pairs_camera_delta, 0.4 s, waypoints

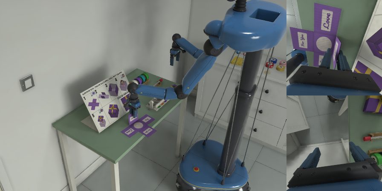R 275 -294 2547, -1 82 57, -56 47 -68, 94. L -68 136 2046, 0 83 56, -74 -38 56, 23. Base. Camera 1356, 1 -82 -57

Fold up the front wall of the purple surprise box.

R: position x=+0 y=+0 z=+0 | L: position x=+0 y=-1 z=+0 rotation rx=+0.1 ry=-0.1 rz=+0.0 grip=+21 | base forward=+0 left=+0 turn_left=+0.0
